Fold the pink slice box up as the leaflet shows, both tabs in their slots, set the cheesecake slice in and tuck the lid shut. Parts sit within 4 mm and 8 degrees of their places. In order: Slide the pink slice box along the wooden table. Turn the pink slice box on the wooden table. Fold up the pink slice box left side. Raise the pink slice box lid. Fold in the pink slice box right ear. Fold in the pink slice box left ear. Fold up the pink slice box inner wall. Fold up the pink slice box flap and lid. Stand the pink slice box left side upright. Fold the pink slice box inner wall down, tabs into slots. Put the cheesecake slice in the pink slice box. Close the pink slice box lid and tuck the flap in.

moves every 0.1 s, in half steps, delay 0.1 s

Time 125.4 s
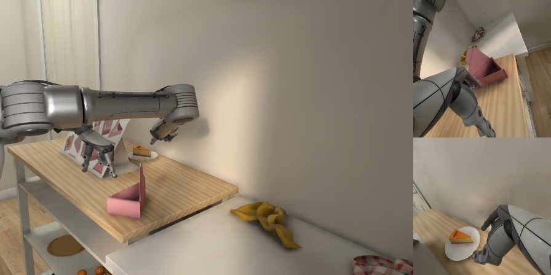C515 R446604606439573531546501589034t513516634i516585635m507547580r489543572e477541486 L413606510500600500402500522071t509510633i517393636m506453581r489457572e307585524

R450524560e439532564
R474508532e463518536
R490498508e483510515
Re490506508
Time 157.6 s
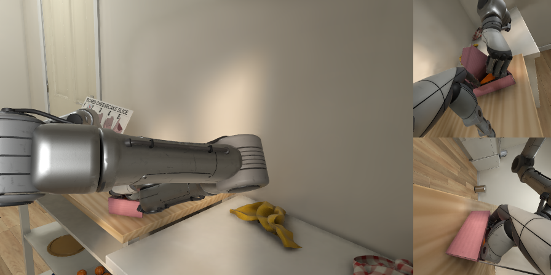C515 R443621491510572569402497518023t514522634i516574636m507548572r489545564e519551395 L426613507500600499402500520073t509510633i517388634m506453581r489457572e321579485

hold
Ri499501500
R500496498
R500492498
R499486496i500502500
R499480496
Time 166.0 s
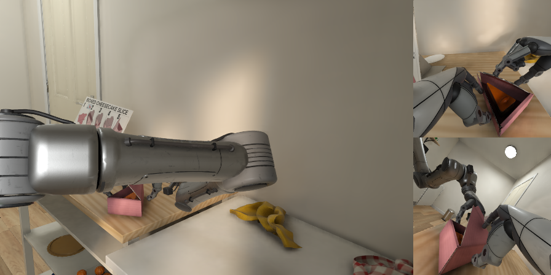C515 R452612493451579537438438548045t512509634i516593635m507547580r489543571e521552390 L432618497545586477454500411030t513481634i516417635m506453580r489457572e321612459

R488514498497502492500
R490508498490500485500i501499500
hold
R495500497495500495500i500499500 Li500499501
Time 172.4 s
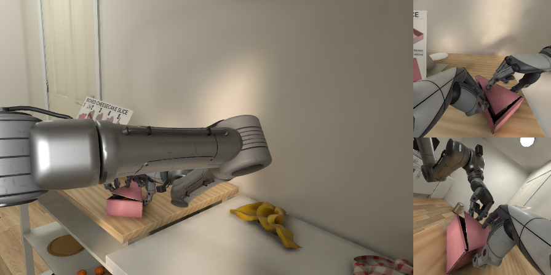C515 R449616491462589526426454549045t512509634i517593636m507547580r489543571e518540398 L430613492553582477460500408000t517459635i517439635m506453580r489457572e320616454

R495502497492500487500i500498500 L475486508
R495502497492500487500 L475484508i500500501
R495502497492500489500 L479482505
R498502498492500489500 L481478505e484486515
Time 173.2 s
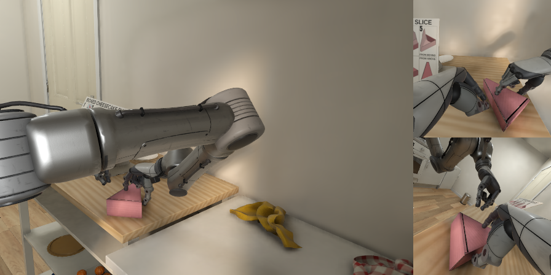C515 R448617491474595518421468553045t512509634i517594635m507547580r489543571e514530403 L421605495553582477460501408000t517459635i517439636m506453580r489457572e313611458

R502504498500500498500 L494476501
Ri499496500
hold
Ri499495500 L500498498
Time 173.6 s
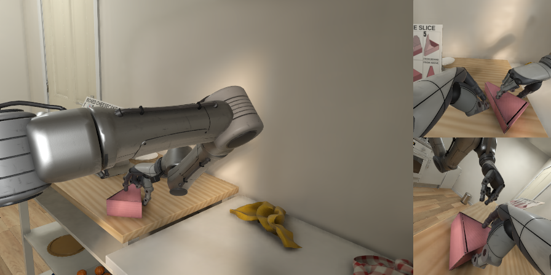C515 R448617491474595518421469553045t512509634i516594635m507547580r489543571e514531403 L420602495553582477460500408000t517459635i517439636m506453580r489457572e313610460

hold
R502498500t500497500i500499501 L498494500t500502500i500498500
R506490499t499493500i500503501 L492486503t499506500i499495500
R510482499t498490500i500508501 L486478504t499509500i499492500
R516472496t498489500i500513500 L484476504t498510500i499490500
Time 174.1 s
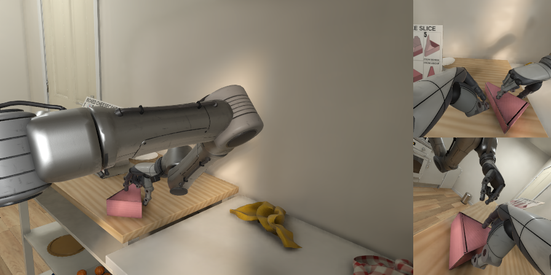C515 R449616491474595517421469553050t511504634i516595636m507547580r489543571e514529403 L420600496553582477460500408001t516462635i517437636m506453580r489457572e312608461

R519462489t498489500i500513499 L483476505t498511500i499489500
R525450476t499491499i501510498 L483476505t498511500i499488500
R532442459 L484476504t498511500i500488500
R540430441i500503499 L486478504t498511499i500488499
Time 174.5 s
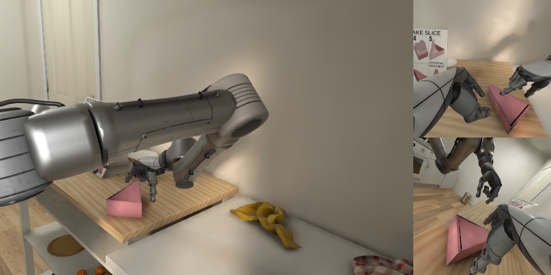C515 R454608488475595518421469553071t509491633i516610635m507547580r489543571e517520397 L416596498553582477460500408021t514476635i516423636m506453580r489457572e310606463

R542422431 L488482504t498511499i500489499
R542424429 L494488503t498511500i500489500
R534438442 Lt498511500i500489500
R521464466 Lt498511500i500489500
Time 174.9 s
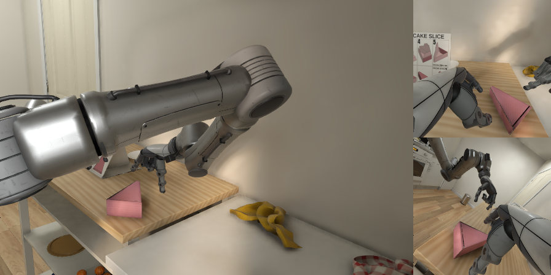C515 R462593475475595518421469553073t509490633i516612634m507547580r489543571e522507382 L414593499553582477460500408042t512489634i516409635m506453580r489457572e309604464

R508486489 Lt498511500i500489500
Lt498511499i500489500
Lt498511499i500490499
Lt499509499i500492499
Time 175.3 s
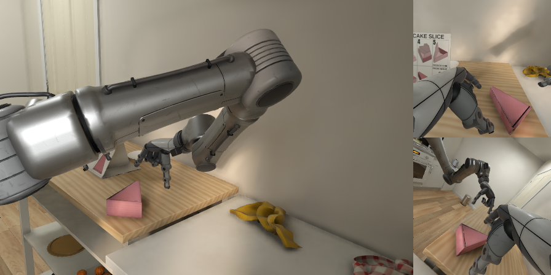C515 R464590472475595518421469553073t509490633i516612634m507547580r489543571e522505381 L415593499553582477460500408063t510503634i516394635m506453580r489457572e310604464

R499498496
hold
hold
hold
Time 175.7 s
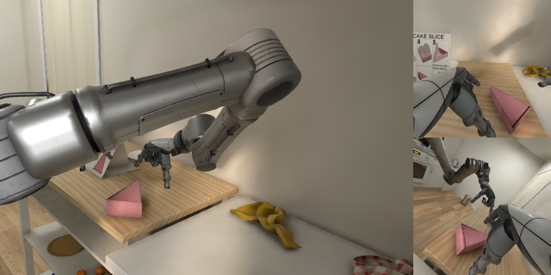C515 R464590472475595518421469553073t509490633i516612634m507547580r489543571e522505381 L415593499553582477460500408074t509510633i516387634m506453580r489457572e310604464

hold
hold
hold
hold
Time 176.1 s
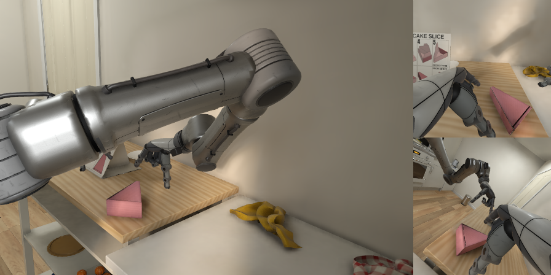C515 R464590472475595517421469553073t509490633i516612634m507547580r489543571e522505381 L415593499553582477460500408074t509510633i516387634m506453580r489457572e310604464

hold
hold
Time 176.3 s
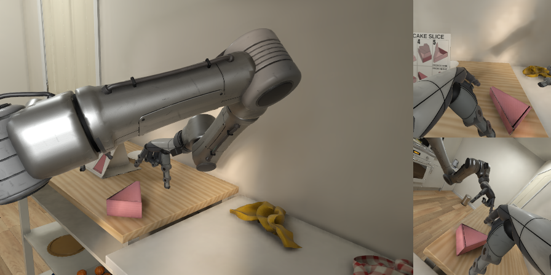C515 R464590472475595517421469553073t509490633i516612634m507547580r489543571e522505381 L415593499553582477460500408074t509510633i516387634m506453580r489457572e310604464

hold
hold
hold
hold
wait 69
done
